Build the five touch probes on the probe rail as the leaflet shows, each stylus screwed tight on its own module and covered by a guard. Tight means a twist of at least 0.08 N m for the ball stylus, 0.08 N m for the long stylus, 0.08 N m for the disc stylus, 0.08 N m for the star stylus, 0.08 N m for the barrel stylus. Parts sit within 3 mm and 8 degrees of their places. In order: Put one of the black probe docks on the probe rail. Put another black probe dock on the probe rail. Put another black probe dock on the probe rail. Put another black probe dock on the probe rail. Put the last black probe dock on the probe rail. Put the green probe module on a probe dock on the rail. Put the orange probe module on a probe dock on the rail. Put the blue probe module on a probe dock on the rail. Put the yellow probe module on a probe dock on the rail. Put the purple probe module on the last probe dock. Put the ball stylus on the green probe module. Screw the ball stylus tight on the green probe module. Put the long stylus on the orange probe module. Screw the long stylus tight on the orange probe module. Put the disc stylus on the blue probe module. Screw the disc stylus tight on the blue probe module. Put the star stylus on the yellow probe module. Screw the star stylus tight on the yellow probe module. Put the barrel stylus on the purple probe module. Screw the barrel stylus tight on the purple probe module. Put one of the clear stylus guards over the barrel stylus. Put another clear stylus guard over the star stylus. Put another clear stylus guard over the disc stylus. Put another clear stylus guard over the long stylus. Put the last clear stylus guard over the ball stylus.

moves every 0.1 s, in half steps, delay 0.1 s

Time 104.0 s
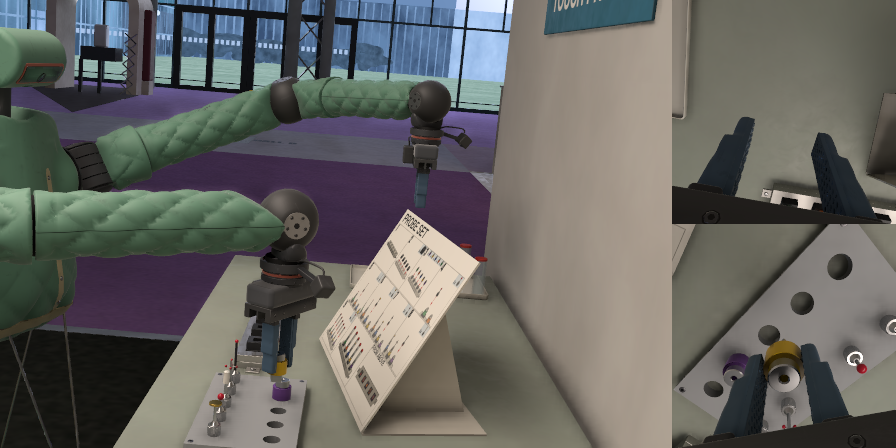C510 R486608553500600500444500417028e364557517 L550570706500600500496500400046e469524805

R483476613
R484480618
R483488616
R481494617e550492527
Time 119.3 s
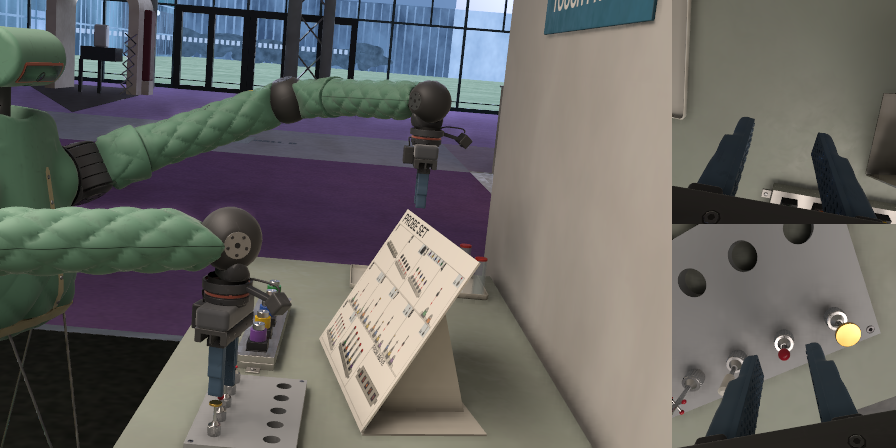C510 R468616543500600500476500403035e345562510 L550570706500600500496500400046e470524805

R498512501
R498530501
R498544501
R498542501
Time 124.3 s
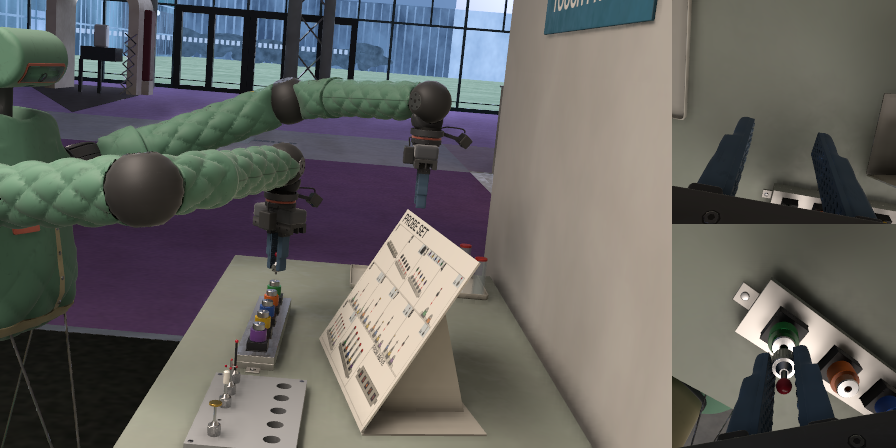C510 R477607690500600500574500433016e428550574 L550571706500600500496500400046e470524805

hold
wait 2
R496498495
hold
hold
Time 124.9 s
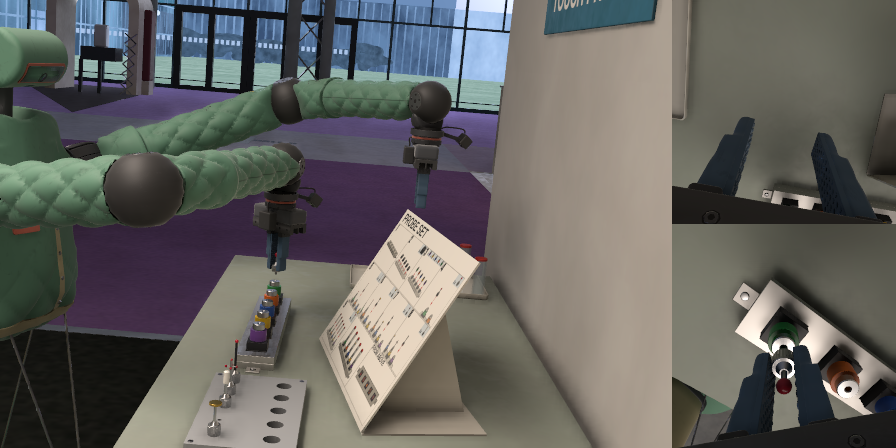C510 R477607690500600500574500433016e428550574 L550571707500600500496500400046e469524805

hold
R497506500500494500500
R496514501500490500500
R496518501
R497512500
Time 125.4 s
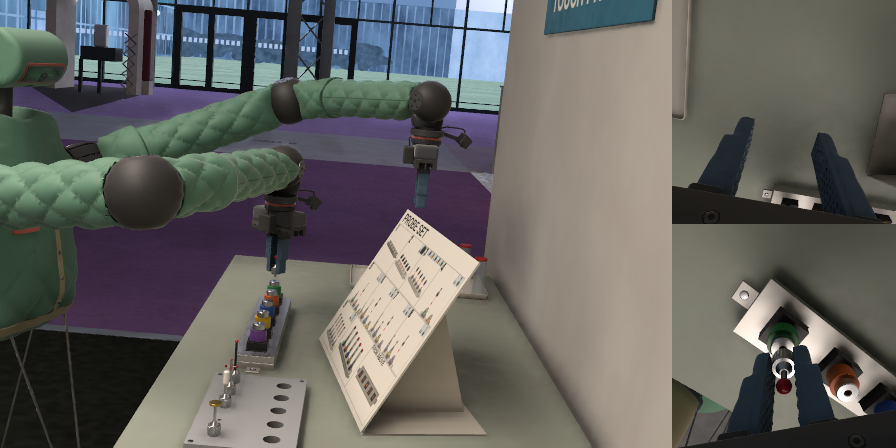C510 R477609690500600500576500436016e428551574 L550571707500600500496500400046e470524805

R498508497
R496506498500506500500
R497502500500544500500
R497500500500584500500e501492504
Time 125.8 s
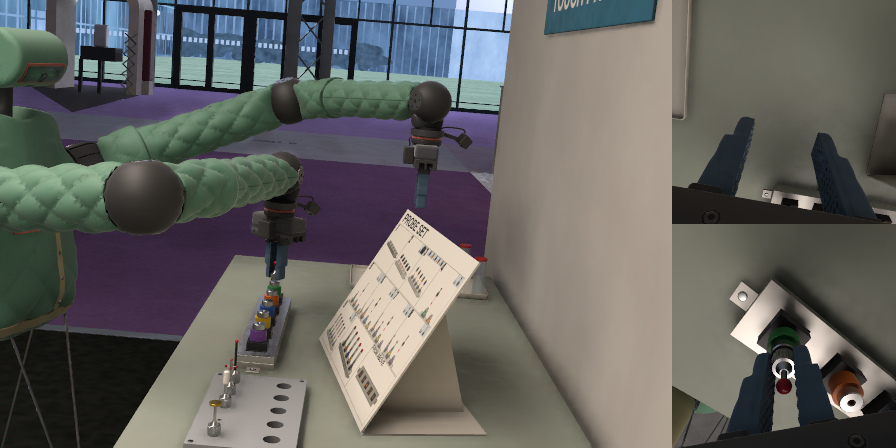C510 R477612690500600500576500435016e428552574 L550571706500600500496500400046e470524805

R497500500503606500500
R497500500502612499500
R497500500500612500500e502486509
R497500500501610502500
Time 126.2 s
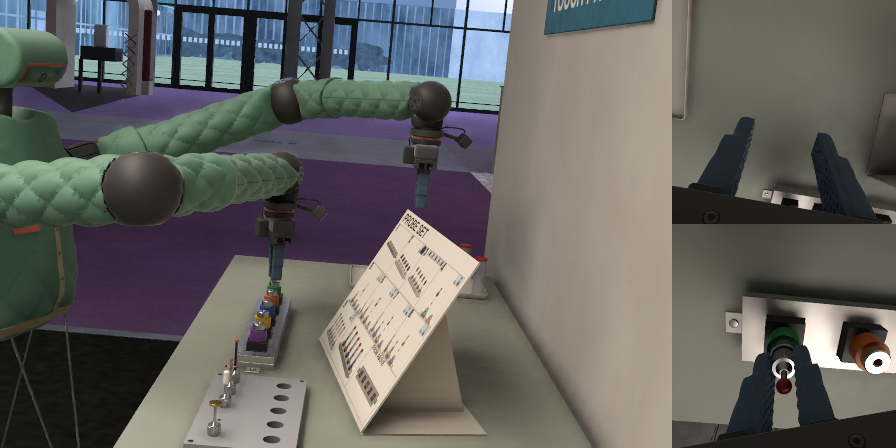C510 R477612690500600500519500402016e428549574 L550571706500600500496500400046e470524805

R497500500501612502500
R497500500500612500500e501484507
R497500500500610500500
R497500500502612499500e499480508
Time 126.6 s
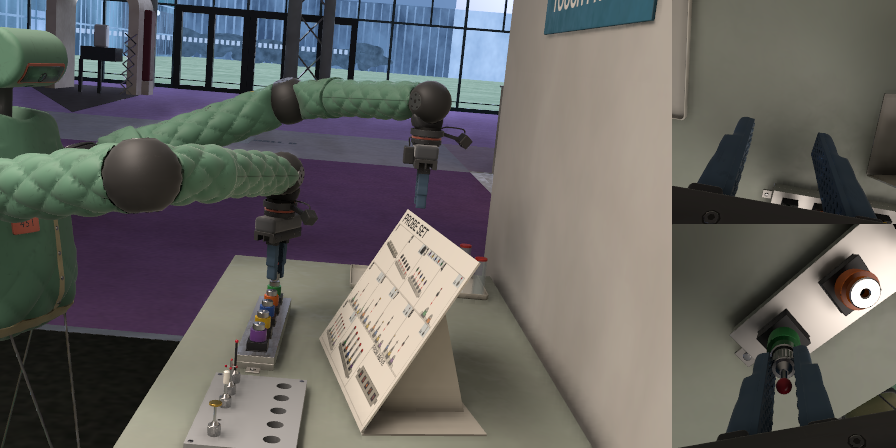C510 R477612690500600500444500417016e427544575 L550571706500600500496500400046e470524805

R497500500502610499500
R497500500500610500500
R497500500501612502500e499478511
R497500500500612500500
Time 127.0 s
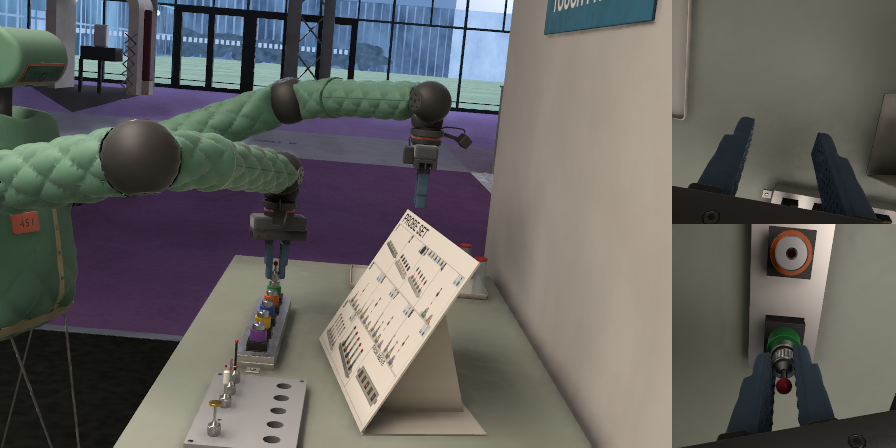C510 R477612690500600500402500481016e426538576 L550571706500600500496500400046e470524805

R497500500500610500500
R497500500500610500500
R497500500502610499500e498476514
R497500500500608500500
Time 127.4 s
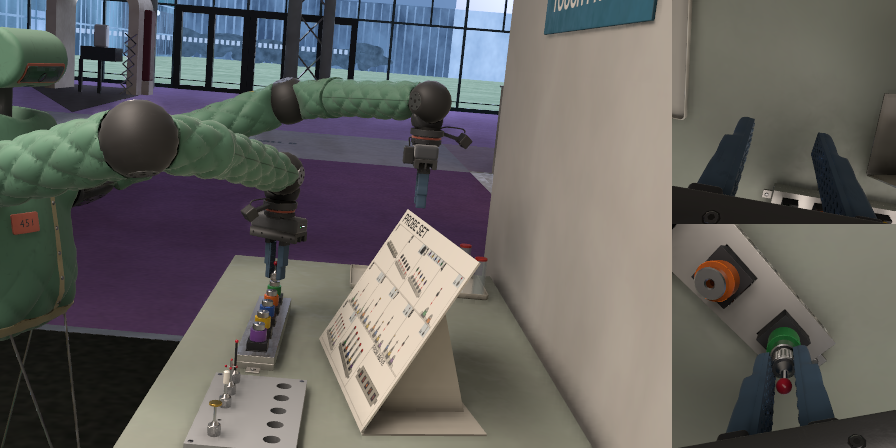C510 R477612690500600500419500558016e424531578 L550571707500600500496500400046e470524805

R497500500500610500500
R497500500500610500500e498470520
R497500500500610500500
R497500500500608500500
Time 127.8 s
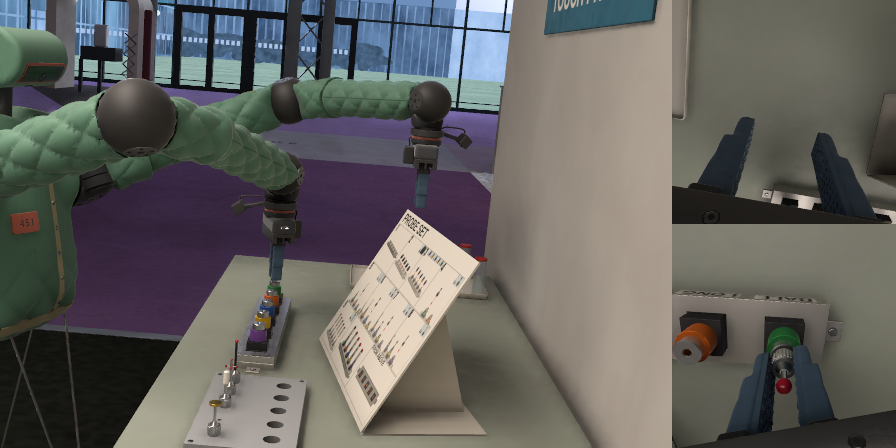C510 R477612690500600500484500599016e423522581 L550571706500600500496500400046e470524805

R497500500500610500500e494468525
R497500500500610500500
R497500500500610500500
R497500500500610500500
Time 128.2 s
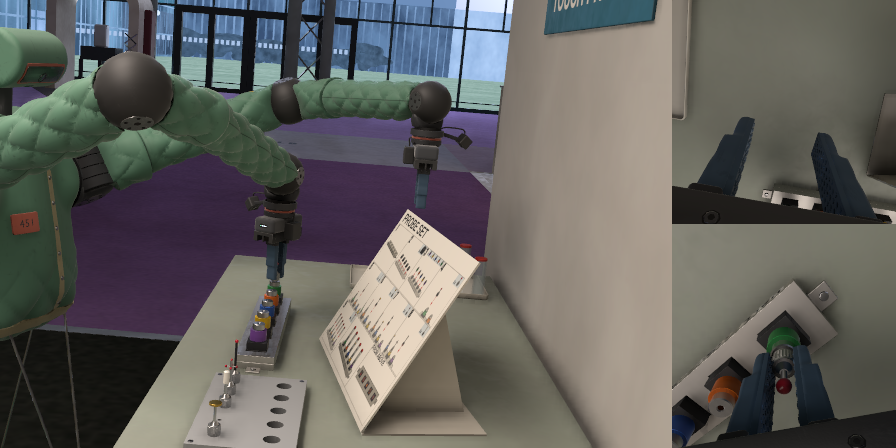C510 R477612690500600500558500581016e420513585 L550571706500600500496500400046e470525804

R496500498500608500500e493460536
R497500500500604500500
R497500500500566500500
R499500498500526500500
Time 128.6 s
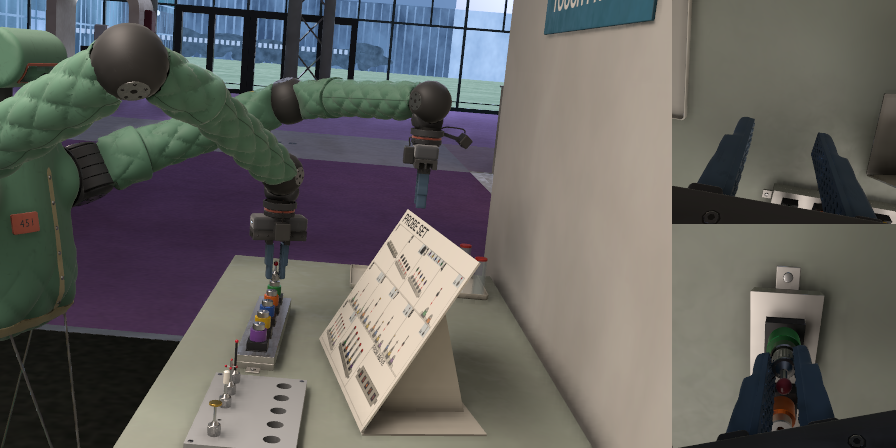C510 R477612690500600500598500517016e416502592 L550571706500600500496500400046e470524804

hold
hold
R496500498500498500510
hold
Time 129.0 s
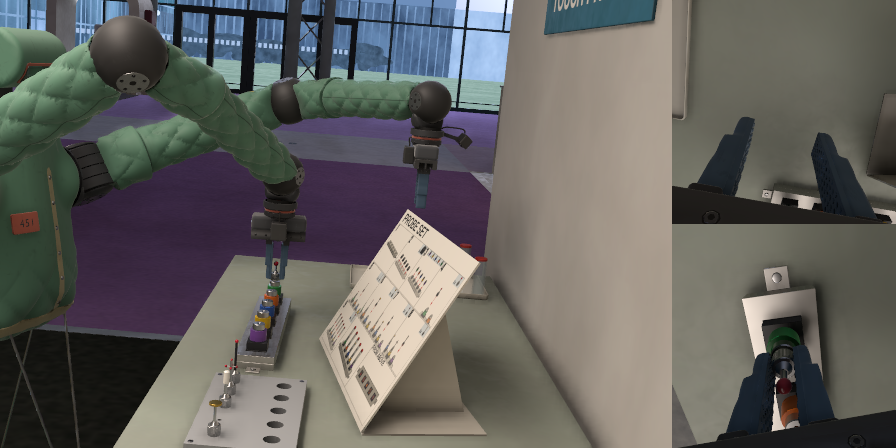C510 R477612690500600500600500505016e416501593 L550571706500600500496500400046e470524804

hold
hold
R497496500500492500500
R497496500502456499500
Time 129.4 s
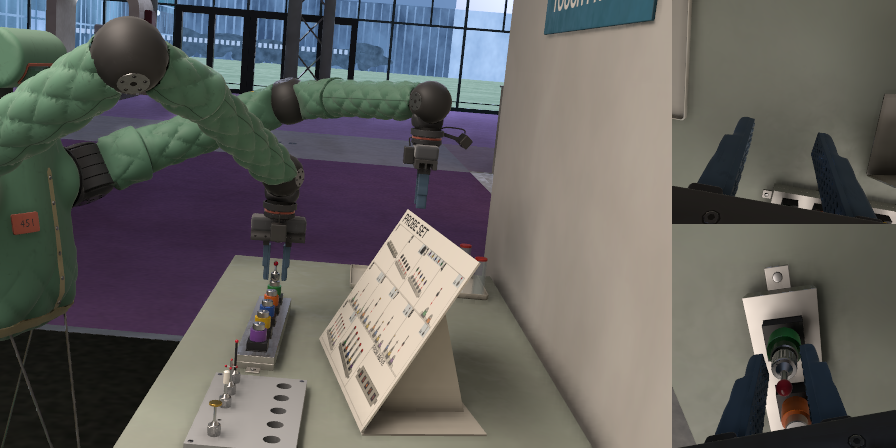C510 R477612690500600500600500506026e416501593 L550571706500600500496500400046e470524804

R499496498502414499500
R498498497500392500500
R499498498499388498500
R498498501499388498500e524558479
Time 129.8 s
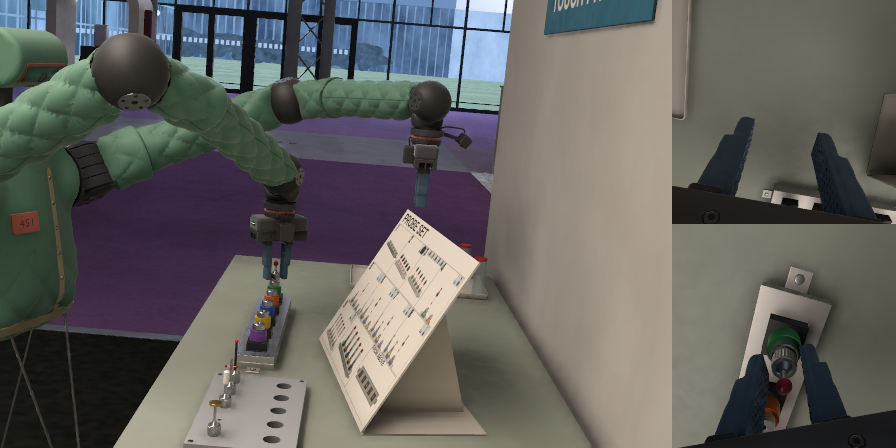C510 R477612690500600500584500554026e419509588 L550571706500600500496500400046e470524804

R497496500500388500500
R497496500500388500500
R496498498502386499500e519558482
R497498500502388499500
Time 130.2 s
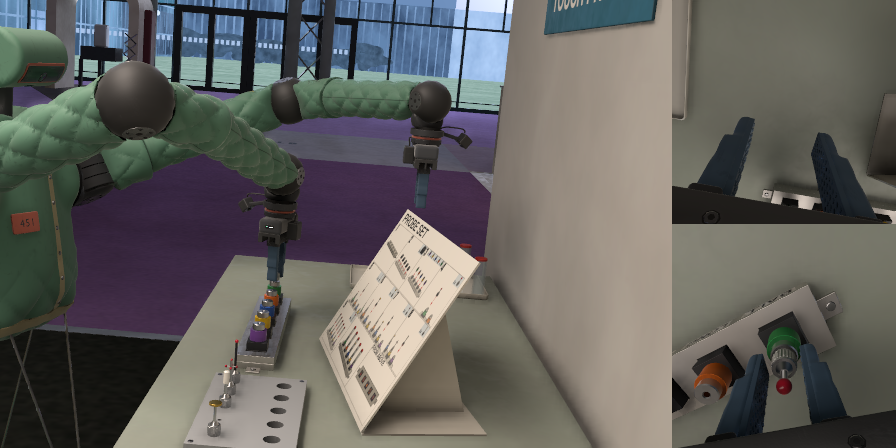C510 R477612690500600500518500598026e422519582 L550571707500600500496500400046e469524805

R497498500500386500500
R499498498500386500500
R499498498500388500500e515548490
R497498500500388500500
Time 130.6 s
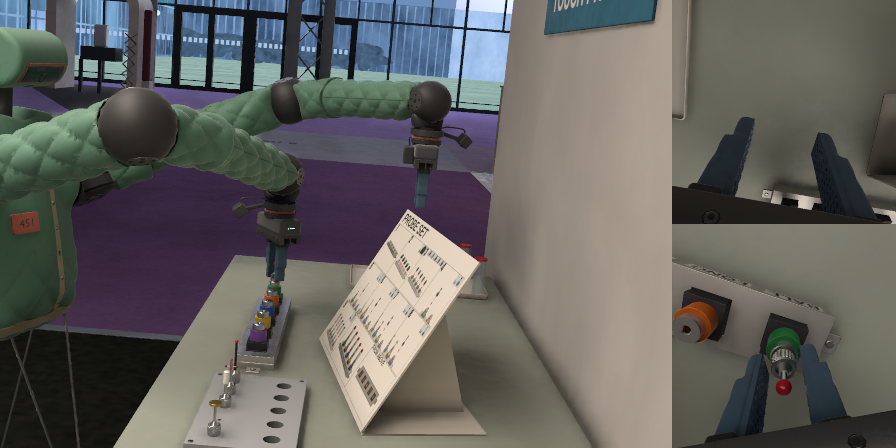C510 R477612690500600500441500581026e424528579 L550571706500600500496500400046e470524805

R497496500500390500500
R497498500502388499500e512546493
R498498497502388499500
R496496498500388500500
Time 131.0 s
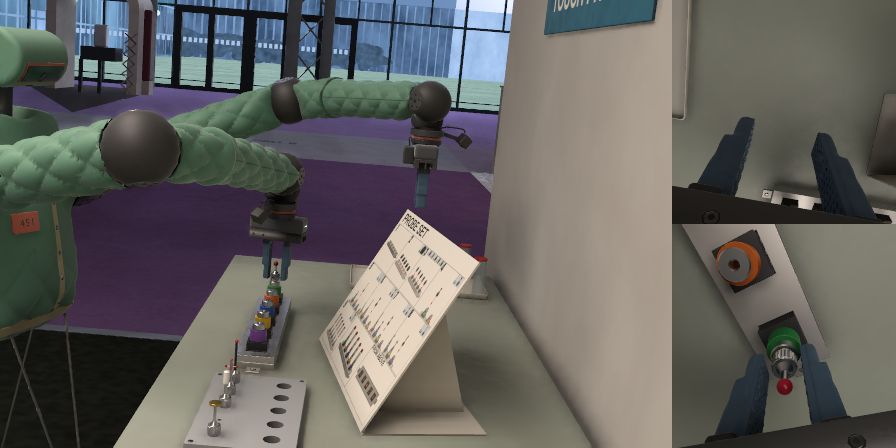C510 R477612690500600500401500513026e425535576 L550571707500600500496500400046e470524805

R497496500500386500500e512540498
R497496500500388500500
R497498500500388500500
R497498500500386500500e510538500
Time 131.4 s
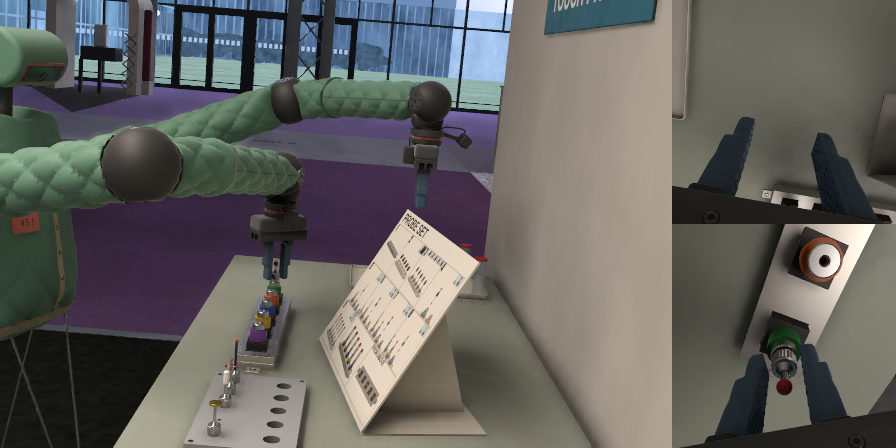C510 R477612690500600500422500438026e427542575 L550571706500600500496500400046e470524805

R499498498502394499500
R499496498502432499500
R496498498500472500500
hold
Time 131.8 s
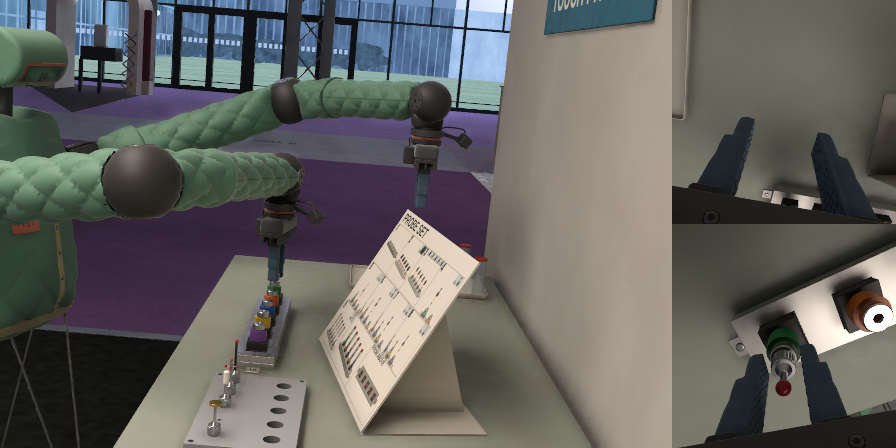C510 R477612690500600501480501402026e427547574 L550571706500600500496500400046e470524805

R496498501499500498474
hold
hold
R499496498
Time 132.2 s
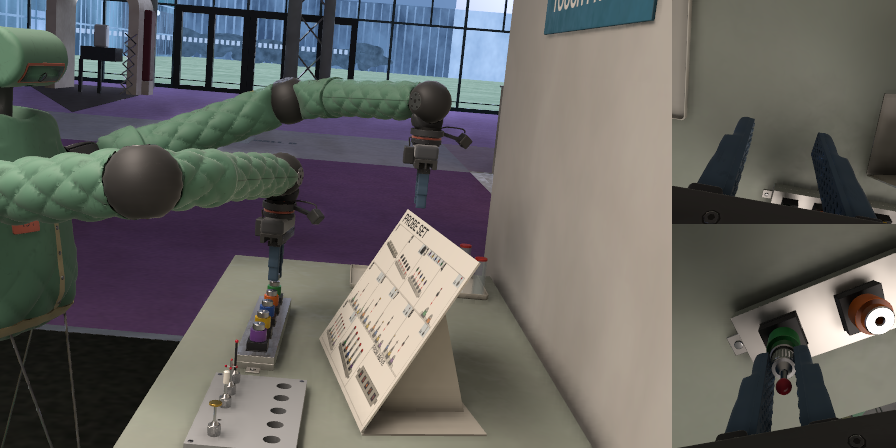C510 R477612690500600500482500402017e428547574 L550571707500600500496500400046e469524805

R499496498500508500500
R499496498500546500500
R497496500500590500500e501488507
R497496500500614500500
